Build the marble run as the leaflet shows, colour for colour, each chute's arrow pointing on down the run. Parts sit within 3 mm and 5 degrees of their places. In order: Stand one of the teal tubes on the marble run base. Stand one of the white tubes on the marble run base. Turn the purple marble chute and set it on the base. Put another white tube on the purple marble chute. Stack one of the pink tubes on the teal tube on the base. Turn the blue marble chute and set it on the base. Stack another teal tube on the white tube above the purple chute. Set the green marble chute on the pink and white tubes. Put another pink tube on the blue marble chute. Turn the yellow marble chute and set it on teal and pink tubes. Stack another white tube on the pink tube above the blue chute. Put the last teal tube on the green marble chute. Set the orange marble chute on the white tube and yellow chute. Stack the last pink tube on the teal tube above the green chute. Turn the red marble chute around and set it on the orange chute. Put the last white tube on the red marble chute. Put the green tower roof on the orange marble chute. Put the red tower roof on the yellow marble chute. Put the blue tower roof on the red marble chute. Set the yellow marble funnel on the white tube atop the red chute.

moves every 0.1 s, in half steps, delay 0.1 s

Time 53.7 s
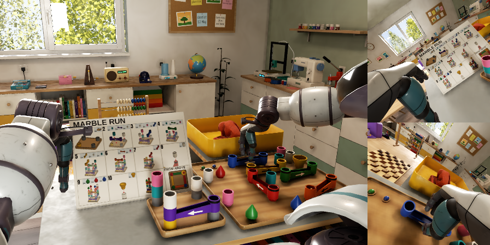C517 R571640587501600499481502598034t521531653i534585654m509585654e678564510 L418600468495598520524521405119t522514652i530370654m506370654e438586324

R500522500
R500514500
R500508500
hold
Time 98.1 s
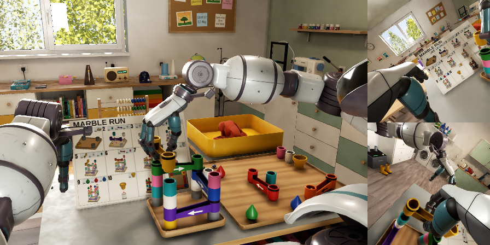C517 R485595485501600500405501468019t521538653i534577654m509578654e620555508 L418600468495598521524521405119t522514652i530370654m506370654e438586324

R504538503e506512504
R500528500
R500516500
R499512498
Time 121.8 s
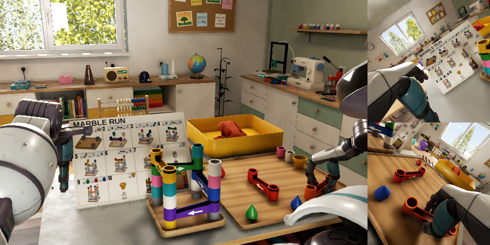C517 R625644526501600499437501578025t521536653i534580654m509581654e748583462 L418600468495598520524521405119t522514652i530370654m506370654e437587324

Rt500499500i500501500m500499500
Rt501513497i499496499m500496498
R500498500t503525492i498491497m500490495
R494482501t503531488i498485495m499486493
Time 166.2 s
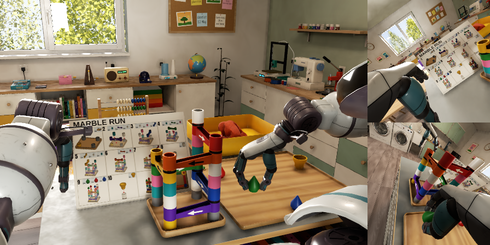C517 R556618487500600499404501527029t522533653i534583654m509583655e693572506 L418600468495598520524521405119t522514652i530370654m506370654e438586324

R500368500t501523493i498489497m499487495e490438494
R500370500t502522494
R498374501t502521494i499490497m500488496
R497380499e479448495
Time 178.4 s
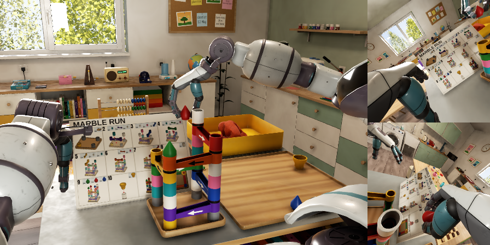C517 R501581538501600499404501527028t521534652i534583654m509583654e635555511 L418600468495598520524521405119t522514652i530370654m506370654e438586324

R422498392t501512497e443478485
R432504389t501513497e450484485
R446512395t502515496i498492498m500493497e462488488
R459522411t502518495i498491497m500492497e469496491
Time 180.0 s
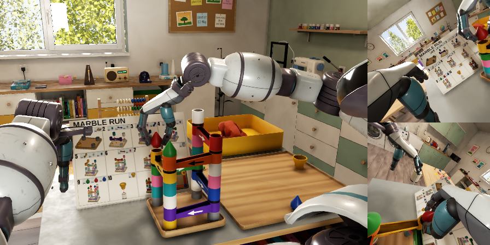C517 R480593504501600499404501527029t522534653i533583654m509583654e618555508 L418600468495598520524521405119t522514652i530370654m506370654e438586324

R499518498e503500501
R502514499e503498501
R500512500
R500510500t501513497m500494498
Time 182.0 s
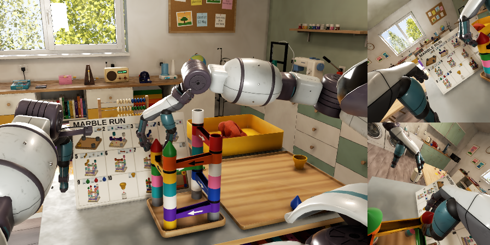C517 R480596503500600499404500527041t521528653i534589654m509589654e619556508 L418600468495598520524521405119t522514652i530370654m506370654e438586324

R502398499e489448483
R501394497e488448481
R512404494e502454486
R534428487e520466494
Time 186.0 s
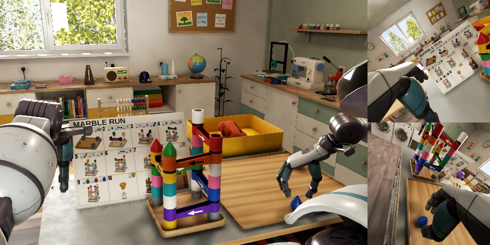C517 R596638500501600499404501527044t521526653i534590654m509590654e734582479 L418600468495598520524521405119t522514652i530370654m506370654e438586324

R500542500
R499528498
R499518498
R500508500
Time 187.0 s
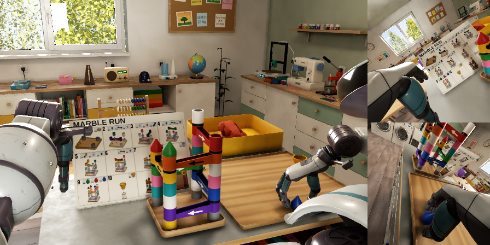C517 R596646500501600499404501527043t521526653i534590654m509589654e733585479 L418600468495598520524521405119t522514652i530370654m506370654e438586324

Rt500503500i500496500m500496500
Rt500503500i500496500m500496500
Rt500498500i500501500m500496500
Rt501510498i499495499m500496499
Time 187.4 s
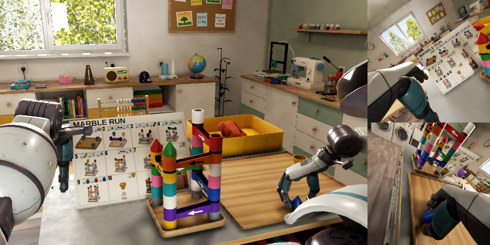C517 R596646500501600499404501527033t521530653i534583655m509584654e733584479 L418600468495598520524521405119t522514652i530370654m506370654e438586324

Rt502523494i498489497m499491496
Rt503533489i498484495m499487494
R500496500t503530490
R500480500t503530491i498483495m500486495
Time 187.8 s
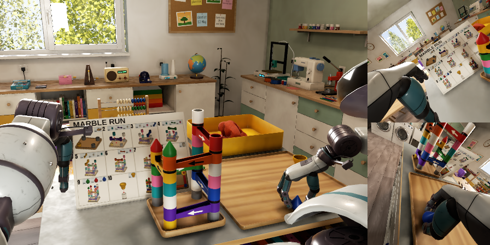C517 R596646500501600499404501527029t521533652i533582654m508582654e733585479 L418600468495598520524521405119t522514652i530370654m506370654e438586324

R497456499t503529491
R487426502t503528491i498484495m500487495
R471404506t503525493i498486497m499488496e469472527
R446392512t503523494i498488497m499489496e442464550
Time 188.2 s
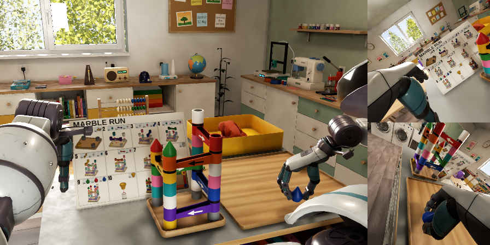C517 R595638500500600499404500527029t521533652i534582654m509582654e733583480 L418600468495598520524521405119t522514652i530370654m506370654e438586324

R422392515t503521495m499490497e419460566
R407400512t503519495i499489497m500491497e401460574
R398404507t503517495i499490497m500492497e397458571
R396404499t502516496i499491497m500493497e392450565
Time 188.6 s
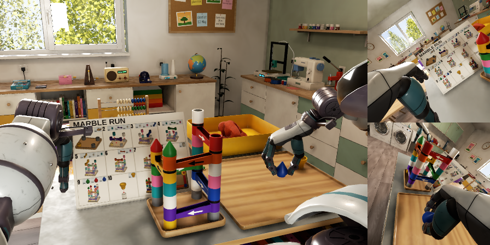C517 R579615503501600499404501527029t521532653i534582655m509582654e719576491 L418600468495598520524521405119t522514652i530370654m506370654e438586324

R396406490m500493498
R397404483t502518496
R398406476t503520495i498490497m500492497
R400406468m500491497e391434529
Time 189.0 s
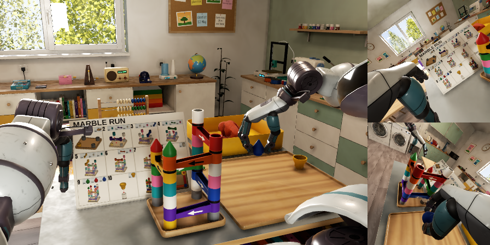C517 R560598502501600499404501527029t521532653i534582654m509582654e697566503 L418600468495598520524521405119t522514652i530370654m506370654e438586324

R403408460
R407408451
R412412446e397436506
R421424446e409436497
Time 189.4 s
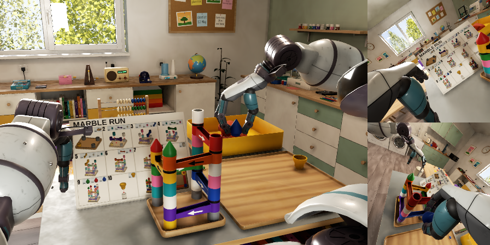C517 R538577493501600499404501527029t521532653i534582654m509582654e675553508 L418600468495598520524521405119t522514652i530370654m506370654e438586324

R432440452
R453466461500500500500
R471488474
R487500489
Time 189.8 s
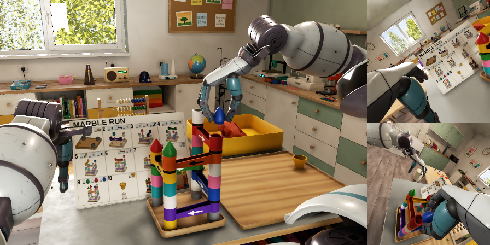C517 R526567484502600499404502527029t521532653i534582654m509582654e658542508 L418600468495598520524521405119t522514652i530370654m506370654e438586324

hold
hold
hold
hold
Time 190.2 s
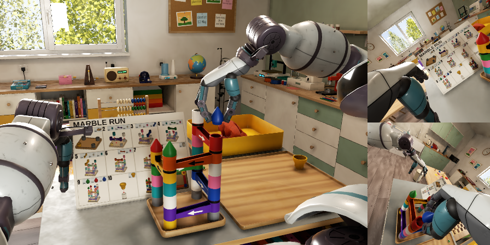C517 R525567484501600499404502527029t521532653i534582654m509582654e656542508 L418600468495598520524521405119t522514652i530370654m506370654e438586324

R497518495
R495536489
R495544491
R498536496
R502526499e508508503
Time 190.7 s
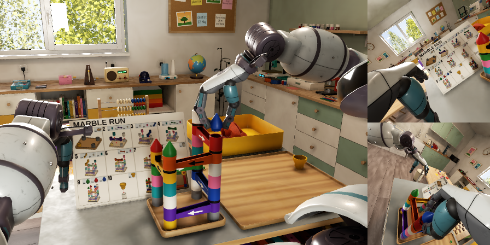C517 R524572482501600499404502527029t521532653i534582654m509582654e656544508 L418600468495598520524521405119t522514652i530370654m506370654e438586324

R502516499
R500510500
R500512500
R500512500
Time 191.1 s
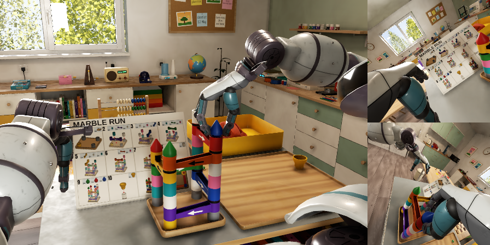C517 R525576482501600499404501527029t521532653i534582654m509582654e657546509 L418600468495598521524521405119t522514652i530370654m506370654e438586324

R500510500
hold
hold
Rt501510498i499495499m500495499
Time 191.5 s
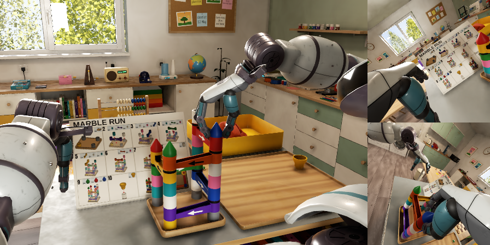C517 R524578482501600499404501527029t521532653i534582654m509582654e657547509 L418600468495598521524521405119t522514652i530370654m506370654e438586324

Rt500499500i500499500m500499500
Ri500501500m500501500
hold
Rt501500500i500501500m500501500
R500500500t500499500i500501500m500501500
R500482500t500496500i500506500m500506500
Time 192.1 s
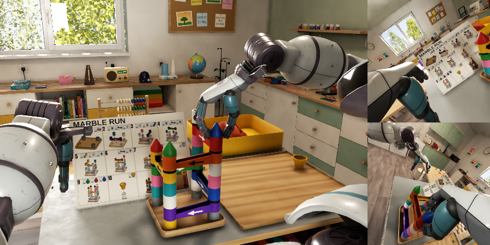C517 R524578482501600499404501527034t521530653i534583654m509584654e657547509 L418600468495598520524521405119t522514652i530370654m506370654e438586324

R500458500t500498500i500503500m500504500
R501432502t500496500i500505500m500505500e495468489
R505422504t500494500i500506500m500506500e500462487
R518434518t500491500i500510500m500509500
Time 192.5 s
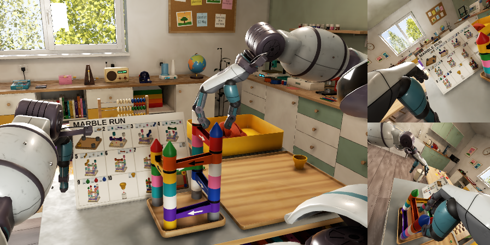C517 R524571482501600499404501527041t521527653i534588654m509589654e656544508 L418600468495598520524521405119t522514652i530370654m506370654e438586324

R536460535t500490500i500510500m500509500
R558496560t500494500
R575524576e582540503
R584546585e595552501
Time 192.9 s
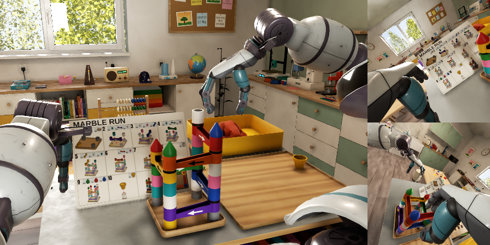C517 R533563490501600499404501527063t521516653i534599654m509599654e662542507 L418600468495598521524521405119t522514652i530370654m506370654e438586324

R588556588e595556496
R588562588500500500500e595560492
R586562588e592556486
R586562588e587552482
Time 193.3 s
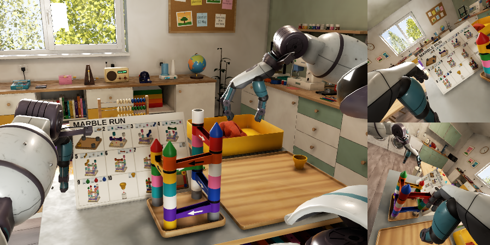C517 R550574508500600499404501527063t521516653i534600654m509600654e681553506 L418600468495598521524521405119t522514652i530370654m506370654e438586324

R587560586
R587562586
R588562588
R586562588e565538473
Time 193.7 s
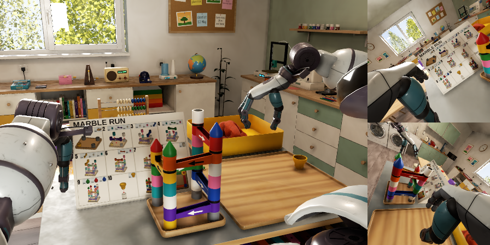C517 R568587525500600499404501527063t521516653i534600654m509600654e698564503 L418600468495598521524521405119t522514652i530370654m506370654e438586324

R586562588e560532472
R587560586e555532472
R588564588e549530473
R586560588 Le500502500
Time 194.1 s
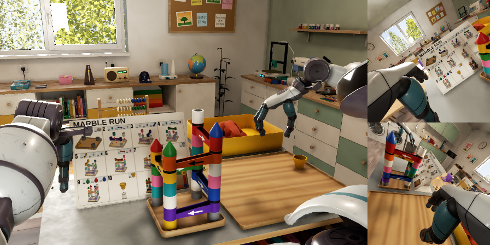C517 R585599542500600499404501527063t521516653i534600654m509600654e710572497 L418600468495598521524521405119t522514652i530370654m506370654e438586324

R587562586e537522476
R587566586
R586556588
R587564586
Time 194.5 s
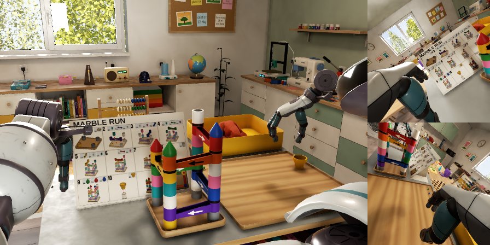C517 R601610558500600499404500527063t521516653i534600654m509600654e718577492 L418599468495598521524521405119t522514652i530370654m506370654e438585324

R584562585
R576562578
R564558564e504512498
R545548544e502508499
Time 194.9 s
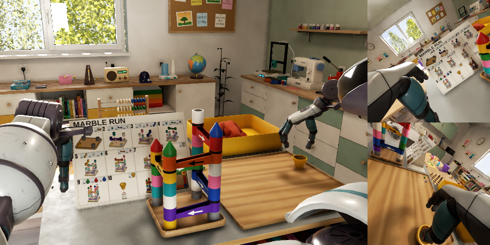C517 R619624576500600498404500527063t521516653i534600654m509600654e720582491 L418600468495598521524521405119t522514652i530370654m506370654e438585324

R524534526e500508500
R508518512e500500500
hold
hold
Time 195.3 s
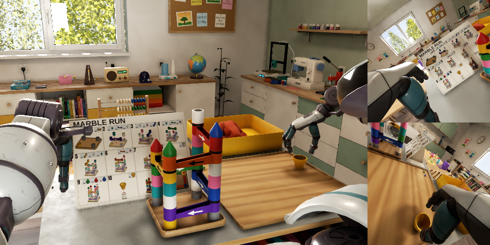C517 R624630581500600499404501527063t521516653i534600654m509600654e720583491 L418600468495598520524521405119t522514652i530370654m506370654e438586324

hold
hold
R502514499
R502530499
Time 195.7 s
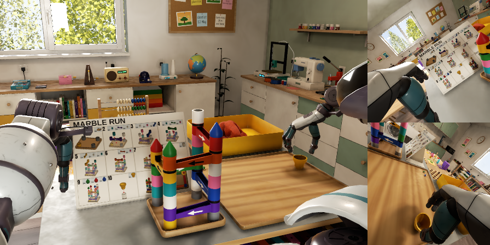C517 R624630581500600499404501527063t521516653i534600654m509600654e720583491 L418600468495598521524521405119t522514652i530370654m506370654e437586324

R502540499
R500538500
R500530500
R500520500
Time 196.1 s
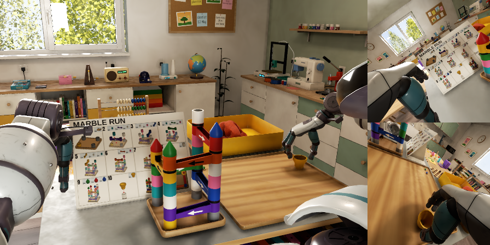C517 R624638581500600499404501527063t521516653i534600654m509600654e720585491 L418600468495598520524521405119t522514652i530370654m506370654e438587324

R500510500
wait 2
Rt500504500i500498500m500498500
Rt500507500i500495500m500495500
hold
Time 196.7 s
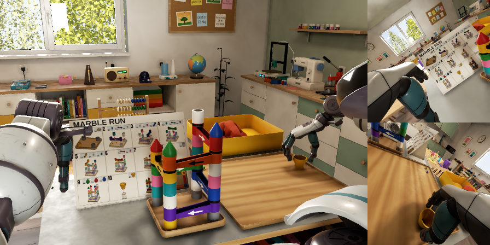C517 R624640581500600499404501527063t521516653i534600654m509600654e720586491 L418600468495598520524521405119t522514652i530370654m506370654e438587324

Rt500504500i500495500m500495500
Rt500503500i500495500m500495500
Rt500498500i500495500m499500500
Rt501505500i500498500m500498500
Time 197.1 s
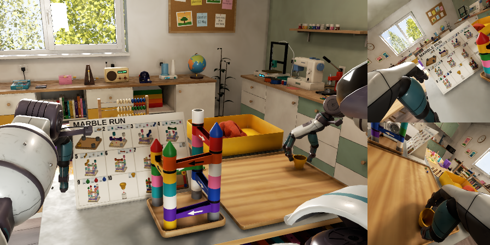C517 R624639581500600499404501527052t521522653i534594654m509594655e720586491 L418600468495598520524521405119t522514652i530370654m506370654e438587324

R500498500t502519497i499494499m500492498
R497482499t503532493i498488498m500486496
R490462494t503532492i498485497m499485495
R474438484i498484497m499483495
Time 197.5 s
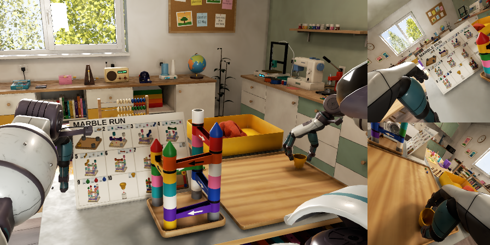C517 R624637580500600499404501527048t522525653i534593655m509593654e720586491 L418600468495598520524521405119t522514652i530370654m506370654e437587324

R454426472t502528493i499485497m499484496
R432416461t501526494i499486497m500486496e485472510
R417418453t501524495i499488498m500487497
R409422446t501522495i499489498m500488497
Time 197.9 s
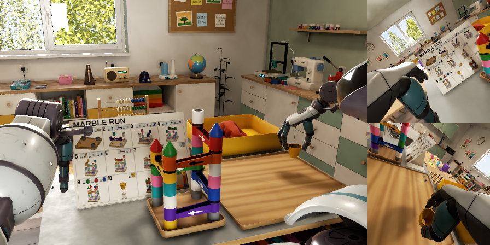C517 R614623574500600499404501527048t521524653i534592654m509593654e719582492 L418600468495598520524521405119t522514652i530370654m506370654e438586324

R405426443t501520496i499490498m500489497
R405428443t501518497i499491499m500490498e459474526
R405428443t501517497e458464524
R405428443i499492499
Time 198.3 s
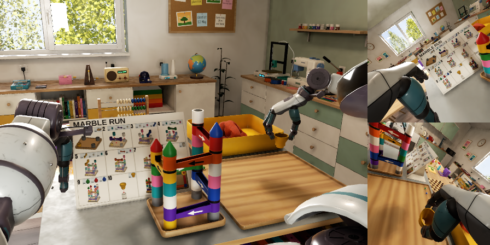C517 R597609565501600499404501527048t521524653i534592654m509593654e712577497 L418600468495598520524521405119t522514652i530370654m506370654e438586324

R403428442t501516497m499491498
R404428444i499493499
R404428444t501515498m500492498e437460526 Le500500500
R405428443e431454524
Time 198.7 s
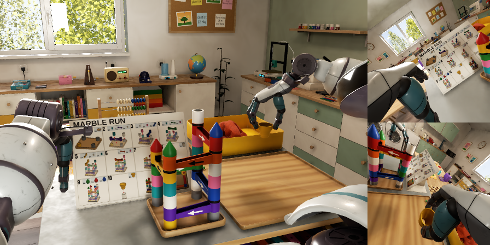C517 R576593552501600499404501527048t521524653i534592655m509593655e701571502 L418600468495598520524521405119t522514652i530370654m506370654e438586324

R405428443e432456521
R405430443e425456521 Le500500500
R404430444501500502500e419450517
R404432444
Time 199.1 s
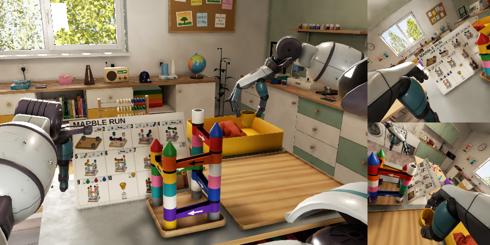C517 R557579541501600499404501527049t521523653i534592655m509593655e686561507 L418600468495598520524521405119t522514652i530370654m506370654e438585324

R404424444
R405426443e409446506
R405428443e406442501
R405430443e408444496
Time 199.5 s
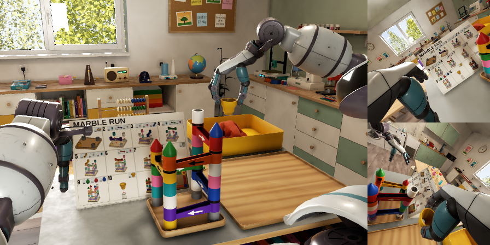C517 R540566531501600499404501527049t521523653i534592655m509593655e669552509 L418600468495598520524521405119t522514652i530370654m506370654e437587324

R408434444e406448492
R415444449e418454488
R426456457
R450478469
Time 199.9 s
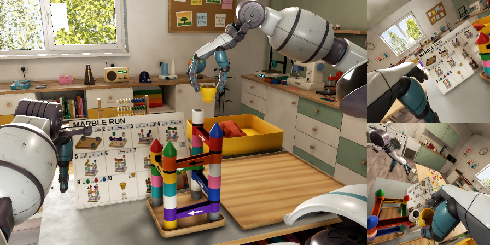C517 R519552519501600499404501527049t521523653i534592655m509593655e651541507 L418600468495598520524521405119t522514652i530370654m506370654e438586324

R469494480
R487504493
hold
hold
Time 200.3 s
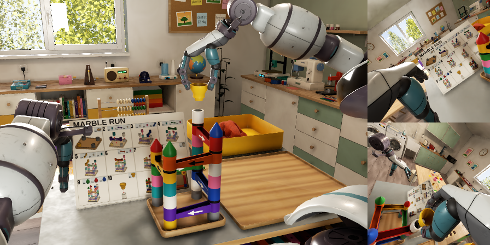C517 R513550516501600500404501527049t521523653i534592655m509593655e644538506 L418600468495598520524521405119t522514652i530370654m506370654e438586324

hold
hold
R496518497
R495534496
R495542496
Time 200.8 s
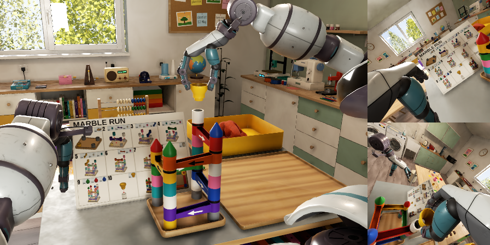C517 R513550516500600500404500527049t521523653i534592655m509593655e644539507 L418600468495598520524521405119t522514652i530370654m506370654e438586324

R499534498e509510504
R500524500
R502516499
R499514498
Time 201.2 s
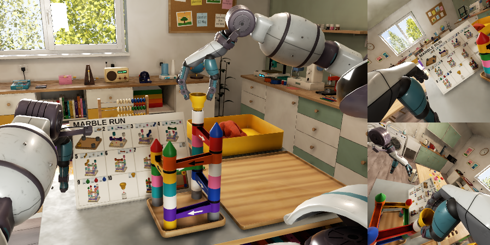C517 R513558515501600500404501527049t521523653i534592655m509593655e645542508 L418600468495598520524521405119t522514652i530370654m506370654e438586324

R500512500
R498510501
R500508500
R500506500
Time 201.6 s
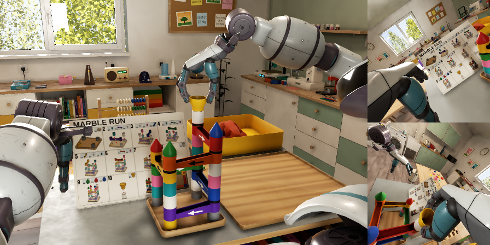C517 R513561515500600500404500527049t521523653i534592655m509593655e646543508 L418600468495598520524521405119t522514652i530370654m506370654e438586324

hold
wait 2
R500500500
hold
hold
